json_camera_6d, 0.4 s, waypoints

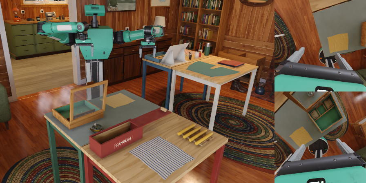R -400 -275 1783, -4 92 39, -95 9 -29, 110. L 85 -300 1992, -4 92 39, -95 9 -29, 110. Base. Camera 1696, 4 -92 -39
{"right": {"position": [-0.400, -0.275, 1.783], "rotation": [0.303, 0.386, -0.871, -0.952, 0.085, -0.294], "gripper": 0.110}, "left": {"position": [0.085, -0.300, 1.992], "rotation": [0.304, 0.385, -0.872, -0.952, 0.086, -0.294], "gripper": 0.110}, "base": [0.000, 0.000, 0.000]}

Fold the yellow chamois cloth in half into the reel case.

{"right": {"position": [-0.402, -0.277, 1.784], "rotation": [0.304, 0.382, -0.872, -0.952, 0.087, -0.294], "gripper": 0.110}, "left": {"position": [0.083, -0.303, 1.993], "rotation": [0.305, 0.383, -0.872, -0.952, 0.087, -0.294], "gripper": 0.110}, "base": [0.043, -0.109, 0.108]}
